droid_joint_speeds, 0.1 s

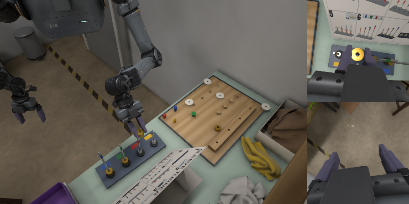R joints 56 72 -93 134 -62 -45 151, 303 -302 832, 25 -5 -97, -18 -98 0, 94. L joints 23 20 -28 107 -16 -93 65, 588 201 954, 58 24 -78, 39 -92 0, 29. Torso joints 434. Base. Camera 996 168 1632, -62 14 -77, 25 97 -2

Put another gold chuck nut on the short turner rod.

[0.00, 0.01, 0.00, 0.00, 0.00, 0.00, -0.01, 0.00, 0.05, 0.01, -0.12, -0.08, 0.02, 0.04, 0.08, 1.00, 0.000, 0.000, 0.000, 0.00]
